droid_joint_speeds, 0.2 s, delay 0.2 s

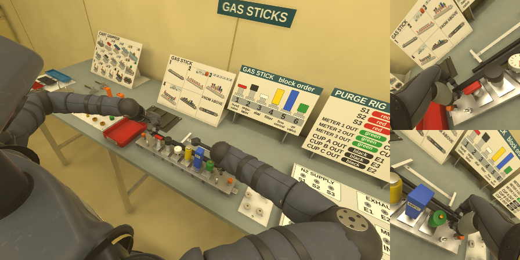R joints 96 47 -110 115 47 -65 83, 546 -170 917, 2 0 -100, 100 -1 2, 1, tips 16 35 124, 16 58 125, 7 45 62, -10 43 56, -22 42 51. L joints 70 50 -79 115 42 -75 67, 549 180 915, 1 0 -100, -100 1 -1, 2, tips 16 -35 124, 16 -58 125, 6 -45 63, -10 -43 56, -22 -41 51. Torso joints 678. Base. Camera 67 -277 1520, 67 34 -66, 51 -85 8

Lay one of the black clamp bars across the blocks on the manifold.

[0.00, 0.00, 0.00, -0.03, 0.01, 0.02, -0.02, 1.00, 0.000, 0.000, 0.000, 0.000, 0.000, 0.000, 0.000, 0.000, 0.000, 0.000, 0.000, 0.000, 0.000, 0.000, 0.000, 0.01, -0.02, 0.00, -0.03, 0.00, 0.00, -0.01, 1.00, -0.008, 0.004, 0.000, 0.000, 0.000, 0.000, 0.000, 0.000, 0.000, 0.000, 0.000, 0.000, 0.000, 0.000, 0.000, 0.000, 0.000, 0.000, 0.00]
